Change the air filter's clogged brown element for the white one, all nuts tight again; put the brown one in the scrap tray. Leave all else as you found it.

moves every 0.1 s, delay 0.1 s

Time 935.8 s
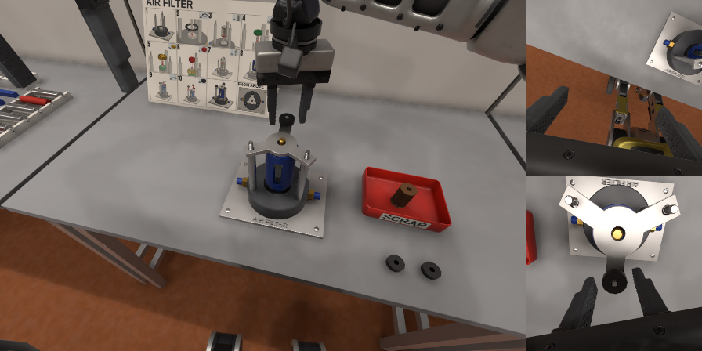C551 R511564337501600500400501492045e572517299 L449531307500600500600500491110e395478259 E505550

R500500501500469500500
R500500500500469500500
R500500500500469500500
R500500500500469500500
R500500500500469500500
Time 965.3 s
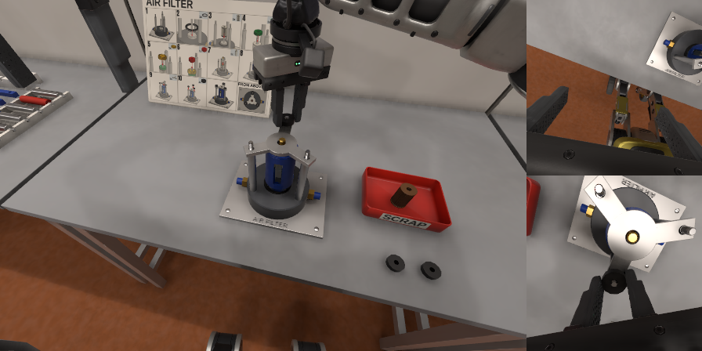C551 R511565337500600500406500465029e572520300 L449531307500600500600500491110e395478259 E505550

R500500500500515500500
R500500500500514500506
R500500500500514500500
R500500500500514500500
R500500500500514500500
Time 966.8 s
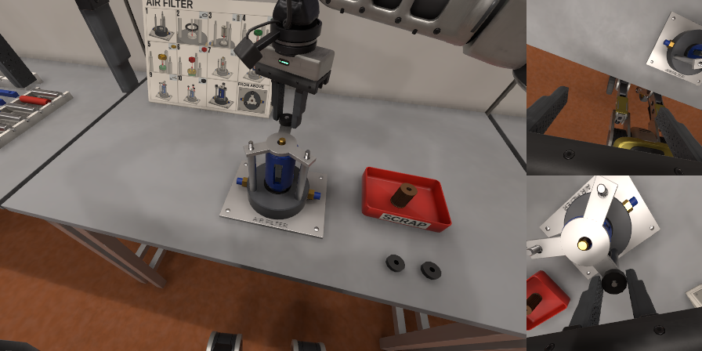C551 R511565337500600500425500566030e572519299 L449531307500600500600500491110e395478259 E505550

R500500500500538500500
R500500500500527500506
R500500500500518500506
R500500500500515500500
R500500500500514500500
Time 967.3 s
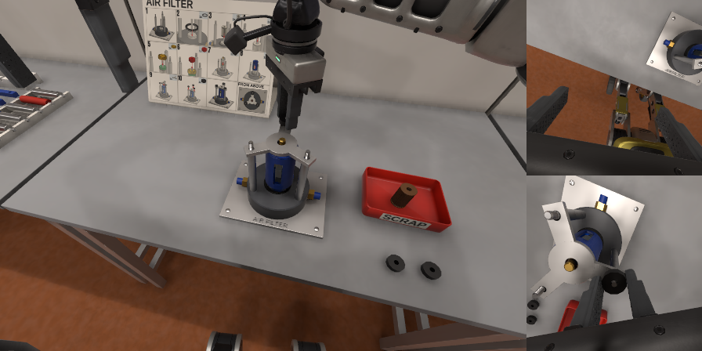C551 R511565337500600500468500595029e573518299 L449531307500600500600500491110e395478259 E505550

R500500500500514500500
R500500500500514500500
R500500500500514500500
R500500500500514500506
R500500500500512500500
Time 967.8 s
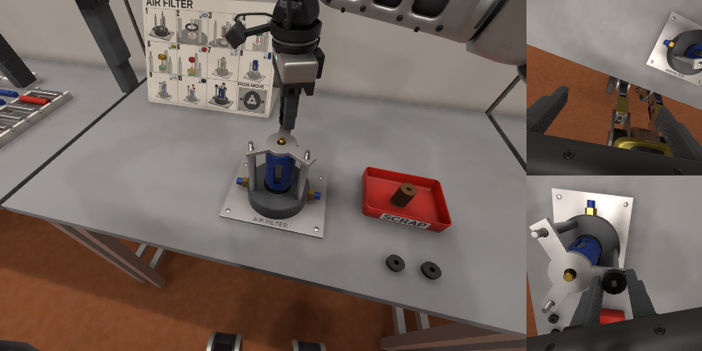C551 R511565337500600500492500600030e573518299 L449531307500600500600500491110e395478259 E505550

R500500500500507500500
hold
hold
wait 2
R500500500500500500516
hold
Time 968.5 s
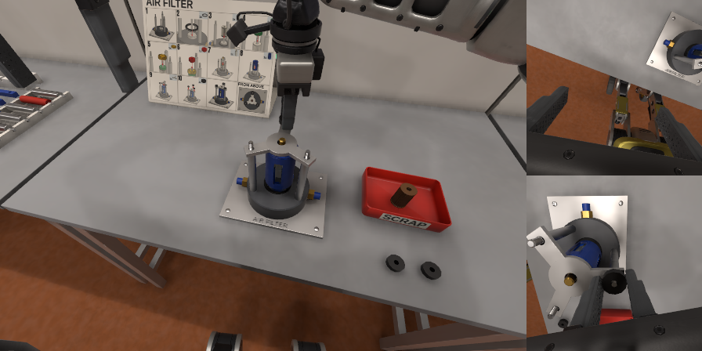C551 R511565337500600500501500600029e573517299 L449531307500600500600500491110e395478259 E505550

hold
hold
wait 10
R500500500500496500500
R500500500500485500500
R500500500500474500500
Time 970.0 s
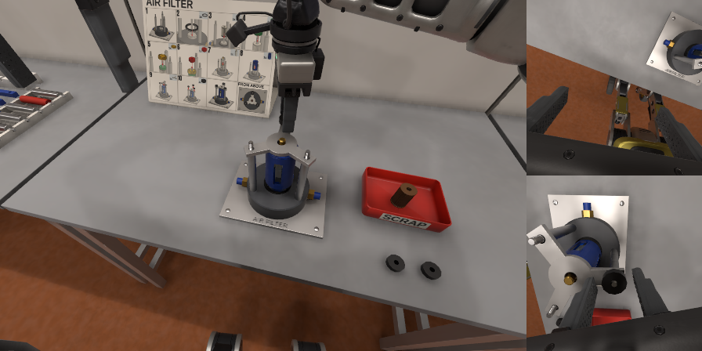C551 R511565337500600500496500600045e573517299 L449531307500600500600500491110e395478259 E505550

R500500500500469500500
R500500500500469500500
R500500500500469500500
R500500500500469500500
R500500500500469500500
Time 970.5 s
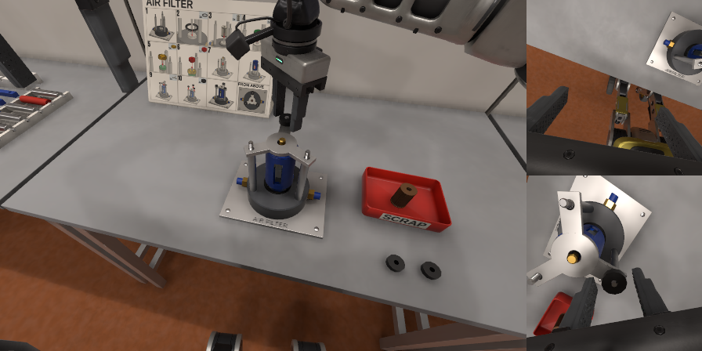C551 R511565337500600500443500582045e573518299 L449531307500600500600500491110e395478259 E505550

R500500500500469500500
R500500500500469499500
R500500500500469499500
R500500500500469500500
R500500500500469500500
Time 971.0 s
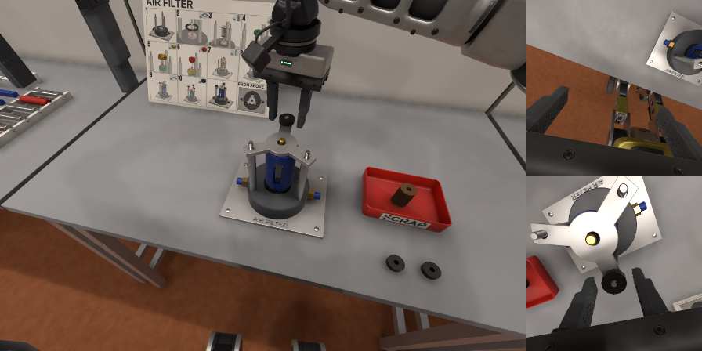C551 R511565337501600500407501537045e572519300 L449531307500600500600500491110e395478259 E505550

R501500500500469500500
R500500500500469500500
R500500500500469500500
R500500500500469500500
R500500500500469500500
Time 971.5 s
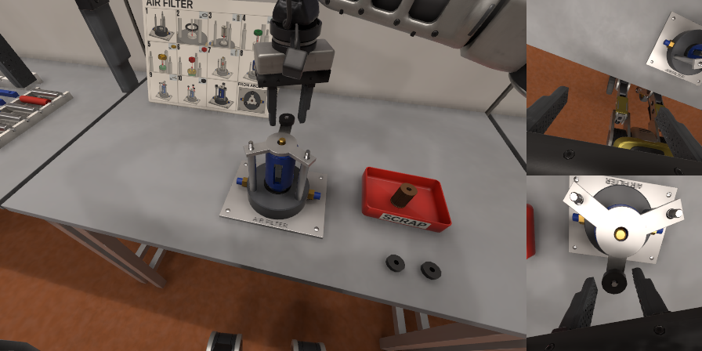C551 R511565337501600500402501480045e572520300 L449531307500600500600500491110e395478259 E505550

R500500500500469500500
R500500500500469500500
R500500500500469500500
R500500500500469500500
R500500500500469500500
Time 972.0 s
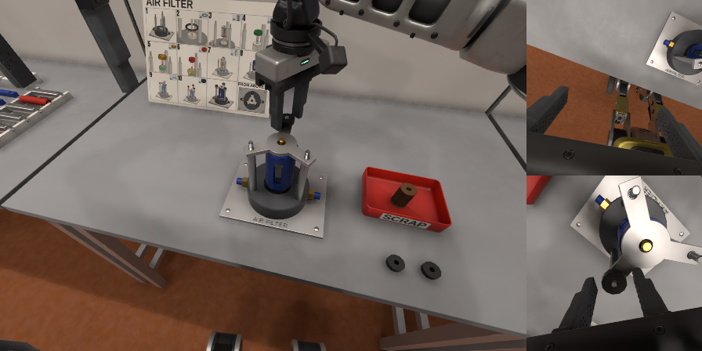C551 R511565337500600501429501430045e573520300 L449531307500600500600500491110e395478259 E505550

R500500500500469500500
R500500500500469500500
R500500500500469500500
R500501500500469500500
R500501500500472500500
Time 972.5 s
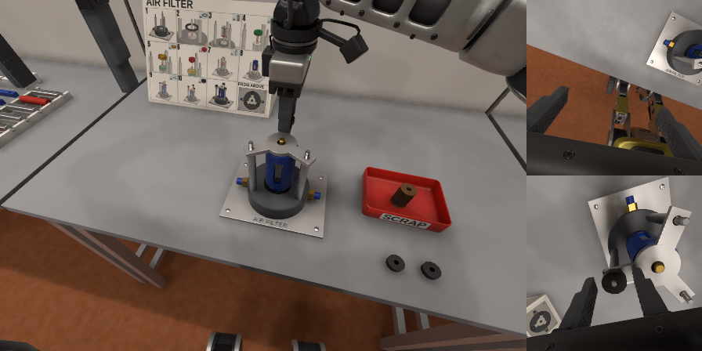C551 R511565337500600501479501402045e573521300 L449531307500600500600500491110e395478259 E505550

R499500500500484500500
hold
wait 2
R501500500
hold
hold
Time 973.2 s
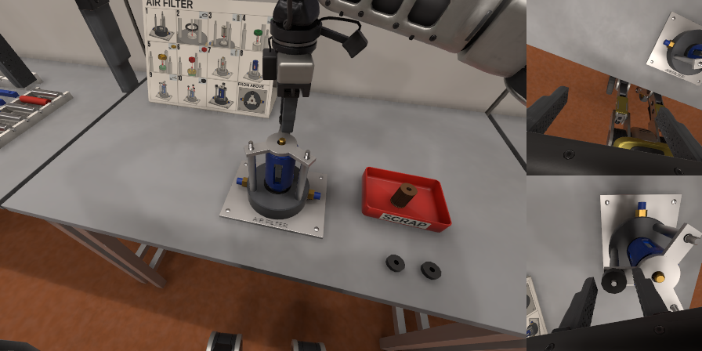C551 R511565337500600501499501400045e573521300 L449531307500600500600500491110e395478259 E505550

hold
R500500500500500500496
hold
R500500500500500500496
hold
